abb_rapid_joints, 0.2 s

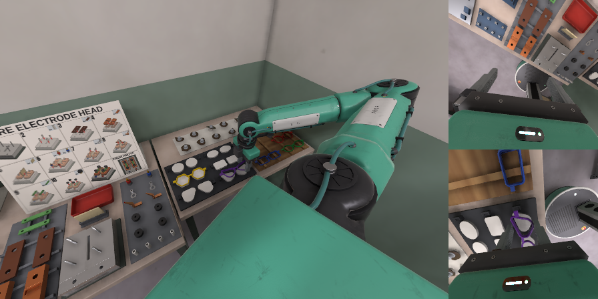R joints 76 98 -95 135 -103 76 -31, 328 -444 51, 0 -1 -100, -94 34 0, 45. L joints 86 51 -59 118 101 -115 68, 478 249 291, 0 0 -100, 0 -100 0, 110. Torso joints 613. Base. Head -49 45. Camera 107 -62 582, 45 -53 -71, -76 -65 0
T_ROB_R: MoveAbsJ [76.3,98.3,-95.2,135.2,-102.6,75.7,-31.4], vmax, fine, tool0;
T_ROB_R: g_MoveTo 45.1;
T_ROB_L: MoveAbsJ [85.6,51.3,-59.3,117.9,100.8,-115.2,68.3], vmax, fine, tool0;
T_ROB_L: g_MoveTo 110.0;
Set_torso [613.4];
Set_base [0.0,0.0,0.0];
Set_head [-49.4,45.4];

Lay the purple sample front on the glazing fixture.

T_ROB_R: MoveAbsJ [75.6,97.6,-95.8,135.3,-103.5,74.7,-30.4], vmax, fine, tool0;
T_ROB_R: g_MoveTo 35.2;
Set_base [0.1,-0.1,0.0];
